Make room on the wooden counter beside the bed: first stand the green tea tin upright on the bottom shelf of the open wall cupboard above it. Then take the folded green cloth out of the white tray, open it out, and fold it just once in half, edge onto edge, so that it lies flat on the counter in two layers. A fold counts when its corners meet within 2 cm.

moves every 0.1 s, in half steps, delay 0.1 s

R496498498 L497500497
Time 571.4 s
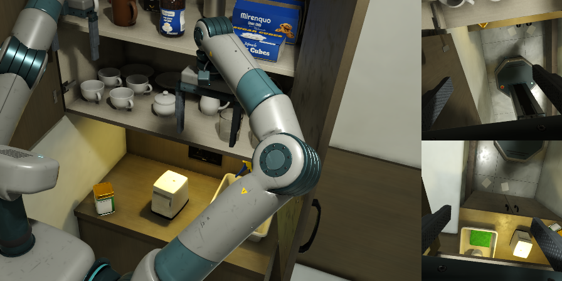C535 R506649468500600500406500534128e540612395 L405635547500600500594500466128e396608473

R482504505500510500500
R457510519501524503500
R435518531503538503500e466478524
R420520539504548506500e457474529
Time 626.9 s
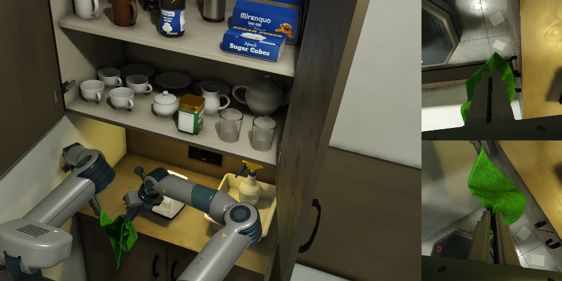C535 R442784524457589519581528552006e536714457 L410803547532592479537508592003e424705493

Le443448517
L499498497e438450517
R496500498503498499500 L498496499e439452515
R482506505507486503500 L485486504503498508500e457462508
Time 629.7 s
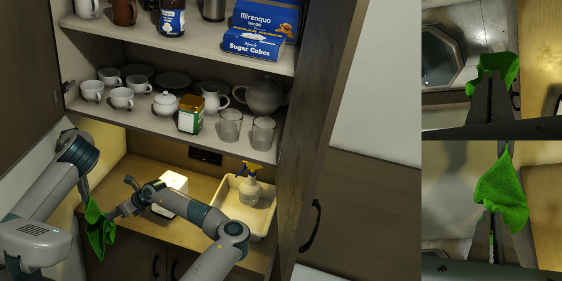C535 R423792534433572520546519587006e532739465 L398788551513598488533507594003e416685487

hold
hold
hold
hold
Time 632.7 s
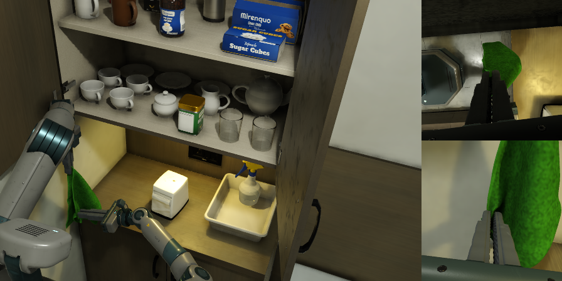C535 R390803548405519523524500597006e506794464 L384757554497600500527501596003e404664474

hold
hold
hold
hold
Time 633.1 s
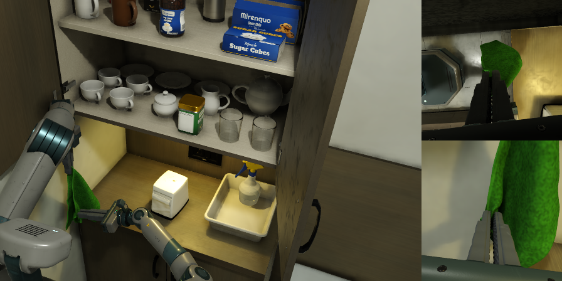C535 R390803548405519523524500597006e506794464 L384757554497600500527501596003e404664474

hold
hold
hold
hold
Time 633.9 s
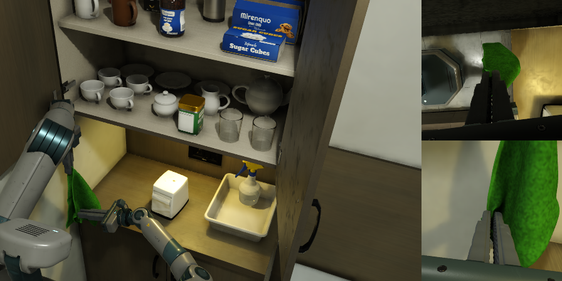C535 R390803548405519523524500597006e506794464 L384757554497600500527501596003e404664474

hold
hold
hold
hold
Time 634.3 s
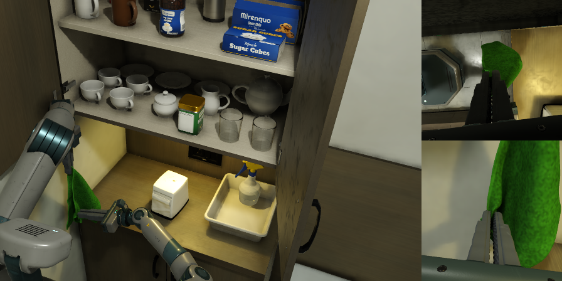C535 R390803548405519523524500597006e506794464 L384757554497600500527501596003e404664474

hold
hold
hold
hold
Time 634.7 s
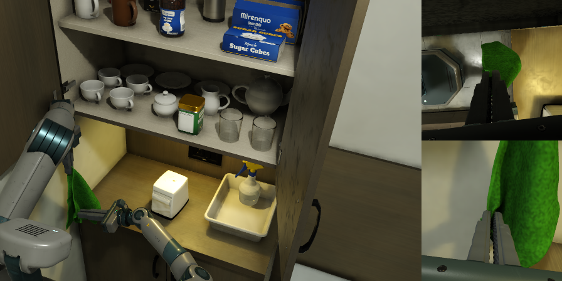C535 R390803548405519523524500597006e506794464 L384757554497600500527501596003e404664474

hold
hold
hold
hold
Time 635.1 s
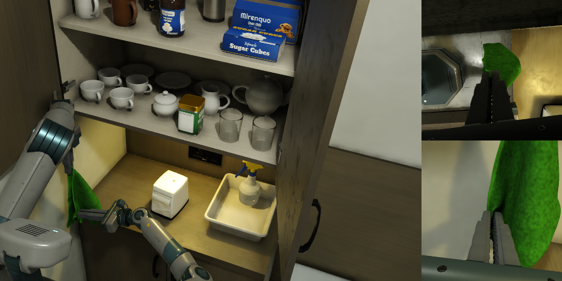C535 R390803548405519523524500597006e506794464 L384757554497600500527501596003e404664474

hold
hold
hold
hold
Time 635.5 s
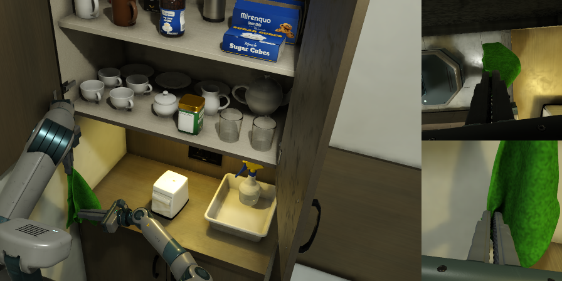C535 R390803548405519523524500597006e506794464 L384757554497600500527501596003e404664474

hold
hold
hold
hold
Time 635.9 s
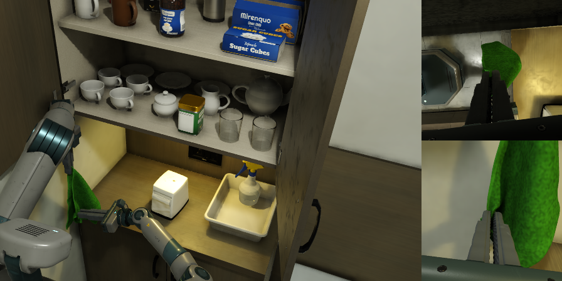C535 R390803548405519523524500597006e506794464 L384757554497600500527501596003e404664474

hold
R500498496500500500540
R500498496500500500540
R499498497500500500526
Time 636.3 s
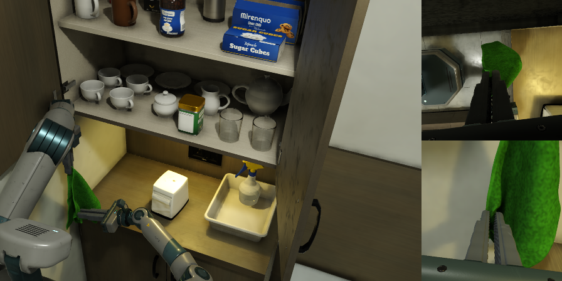C535 R390803548405519523524500597024e506794464 L384757554497600500527501596003e404664474

hold
hold
hold
hold
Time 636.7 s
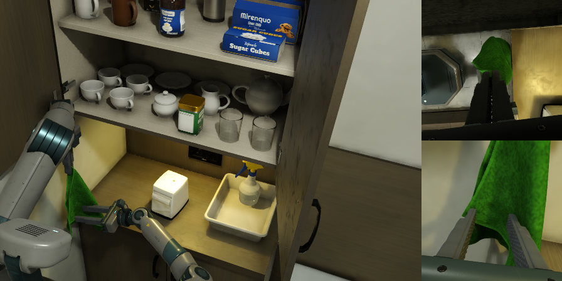C535 R390804548405520523524500597050e506794464 L384757554497600500527501596003e404664474

hold
hold
hold
hold
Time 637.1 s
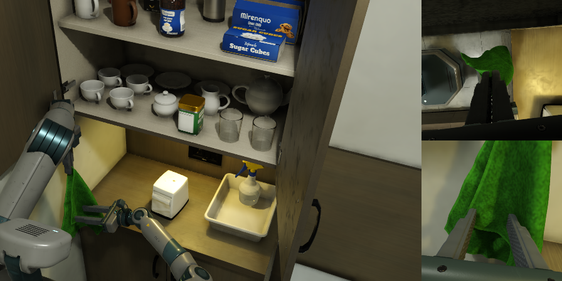C535 R390804548405519523524500597050e506794464 L384757554497600500527501596003e404664474

hold
hold
hold
hold
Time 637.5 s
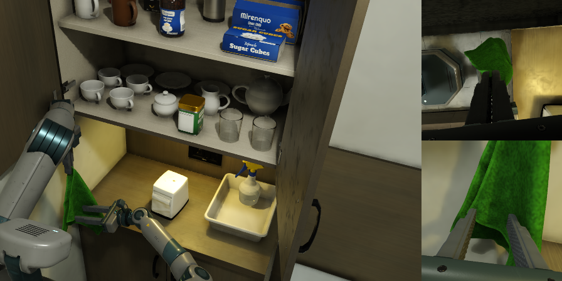C535 R390804548405519523524500597050e506794464 L384757554497600500527501596003e404664474

hold
hold
hold
hold
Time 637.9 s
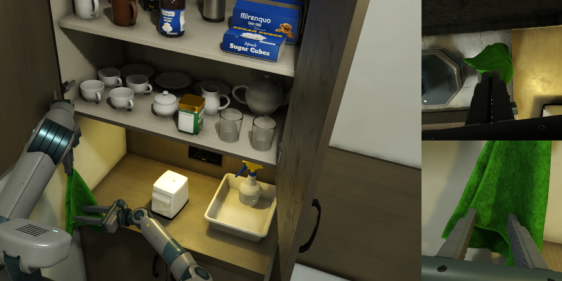C535 R390804548405519523524500597050e506794464 L384757554497600500527501596003e404664474

hold
hold
hold
hold
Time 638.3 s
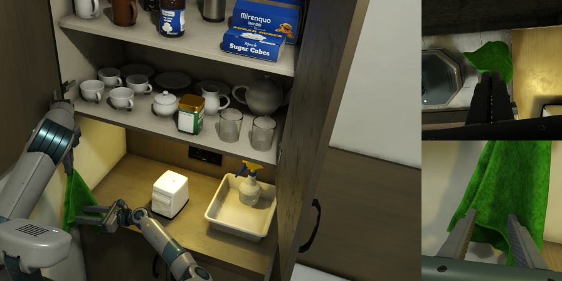C535 R390804548405519523524500597050e506794464 L384757554497600500527501596003e404664474

hold
hold
hold
hold
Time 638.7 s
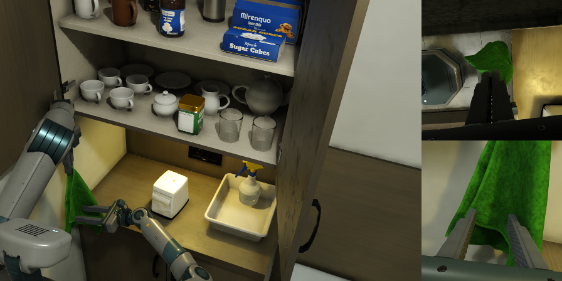C535 R390804548405519523524500597050e506794464 L384757554497600500527501596003e404664474

hold
hold
hold
hold
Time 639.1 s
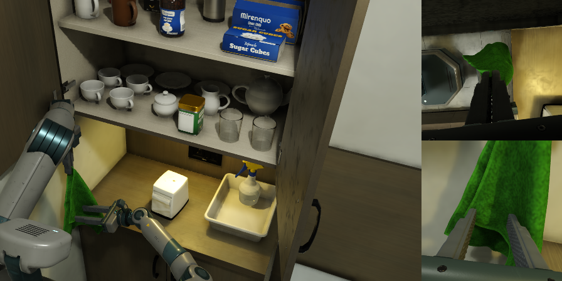C535 R390804548405519523524500597050e506794464 L384757554497600500527501596003e404664474

hold
hold
hold
hold
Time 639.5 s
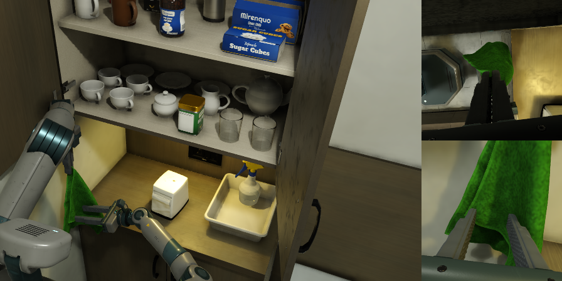C535 R390804548405519523524500597050e506794464 L384757554497600500527501596003e404664474

hold
hold
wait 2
R535502485
R568506475 L502500496500498500500
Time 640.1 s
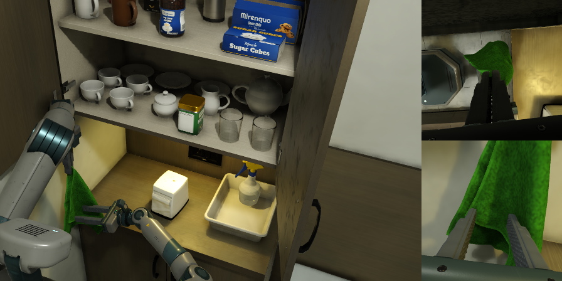C535 R391804548405519523524500597050e506794464 L384757554497600500527501596003e404664474

R598510464499502497500 L514512488495486496500
R611512461 L529526478491472492500
R613514460 L541538470486460487500e510524522
R609516460501502498500 L546542465485454485500e508524523
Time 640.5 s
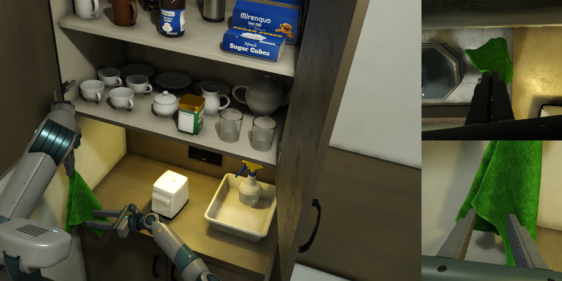C535 R406806543405521524525500597050e519796457 L388760552500600496517504598003e406666475

R601518463 L543540466485452485500e508524523
R593522466499502497500 L538536468484452487500e508522521
R583526470499502497500 L533530473485450489500e502516520
R576526476498502495500 L527526477485450494500e500516520
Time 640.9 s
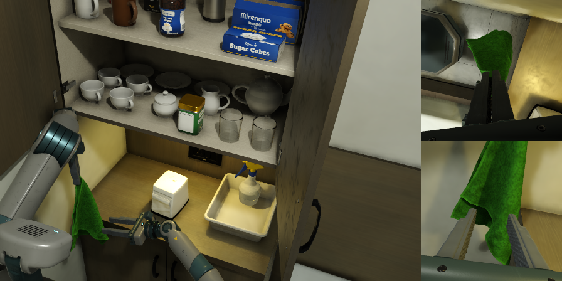C535 R421809538406522526526500596050e530797448 L394766548509599489492512599003e407669477

R566528478 L521520481486450496500e504516517
R557526483498502495500 L519516482487450499500e503514514
R540520487 L513512484488450502500e503512512
L511510485488448503500e500510511
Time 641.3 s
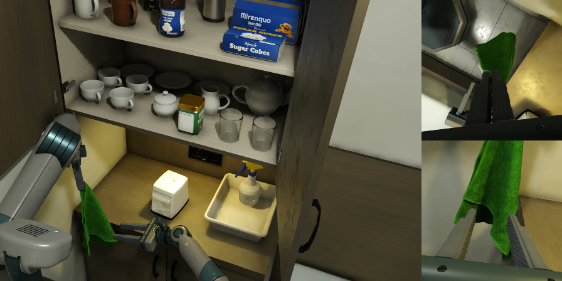C535 R431813535407524527527500596050e535798443 L397769545514598485467519592003e407670478

L507508488487448505500e504512511
L505506489489448506500e500510511
L502502490488450508500e498506510
L500502489488450508500e499506508
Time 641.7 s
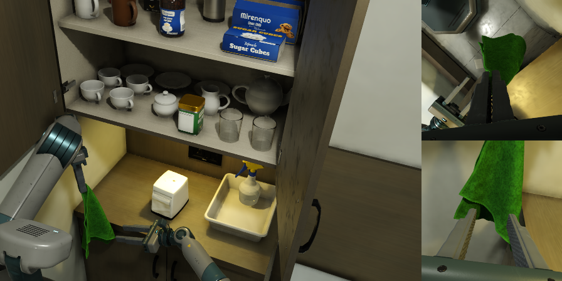C535 R432814535407525526527500596050e536798442 L399770544515597483442523579003e408670479

R499498497 L498500488487448510500e499506508
L498500488489448510500e501508507
L498498490489448510500e501508507
L498498490489450510500e501508507
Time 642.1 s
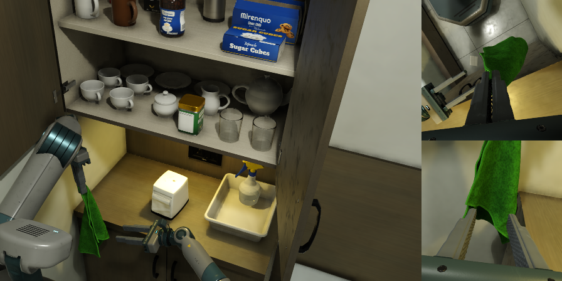C535 R432814535407525526527500596050e536798442 L399771542515597481422524559003e408671479

L495498491489450510500e500508511
L495500491489448510500e500508511
L497500492489448510500e504512511
L498500490489450510500e501510509
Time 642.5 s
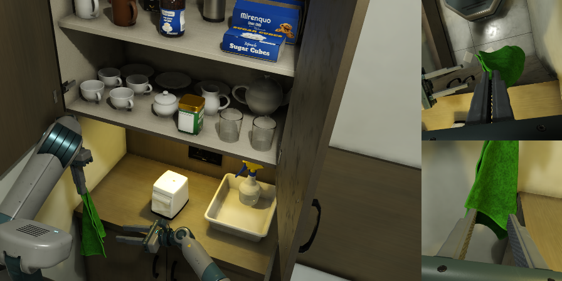C535 R432814535407525526527500596050e536798442 L398771542515597479408522534003e408671479

L499500491491464507500e499508508
Le496504509
hold
hold
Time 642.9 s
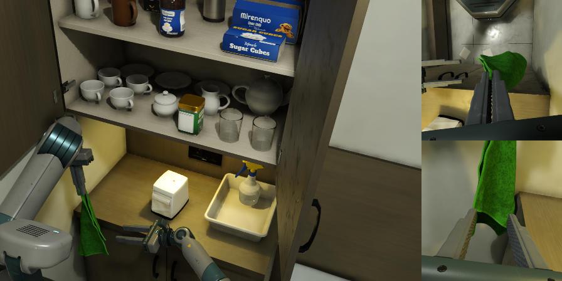C535 R432814535407525526527500596050e536798442 L398771541515596478404520519003e408671480

hold
hold
hold
hold
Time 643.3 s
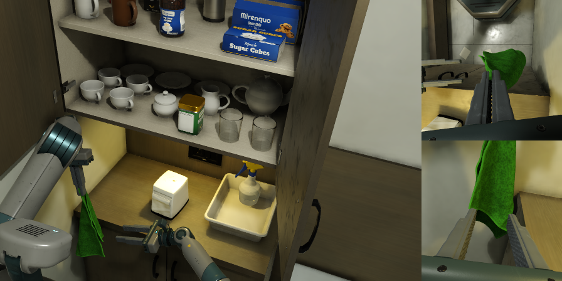C535 R432814535407525526527500596050e536798442 L398771541515596478404520518003e408671480

hold
hold
hold
hold
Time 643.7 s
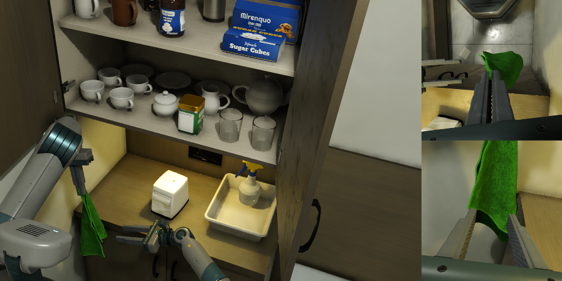C535 R432814535407525526527500596050e536798442 L398771541515596478404520519003e408671480

hold
hold
hold
hold
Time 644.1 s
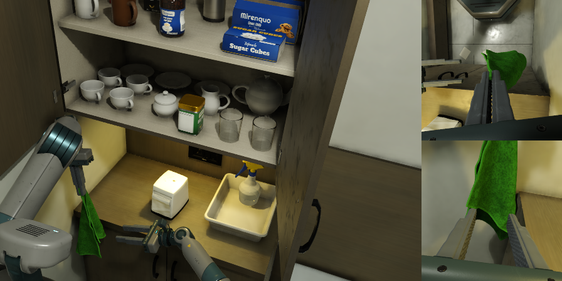C535 R432814535407525526527500596050e536798442 L398771541515596478404520519003e408671480

hold
hold
hold
hold
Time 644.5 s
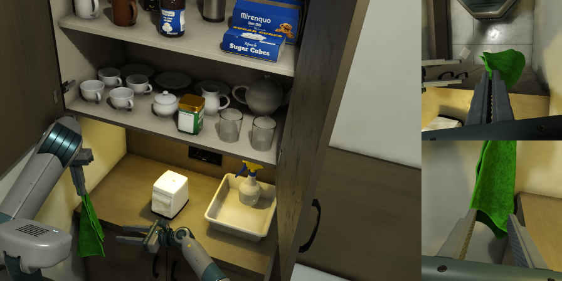C535 R432814535407525526527500596050e536798442 L398771541515596478404520519003e408671480

hold
hold
hold
hold
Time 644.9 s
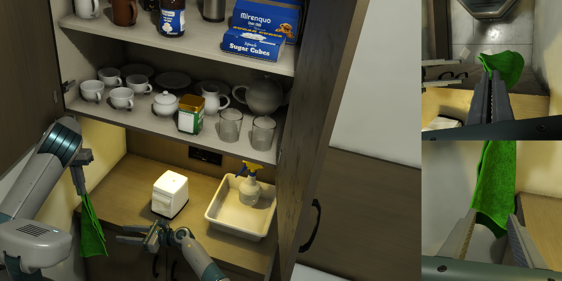C535 R432814535407525526527500596050e536798442 L398771541515596478404520519003e408671480

hold
hold
hold
hold
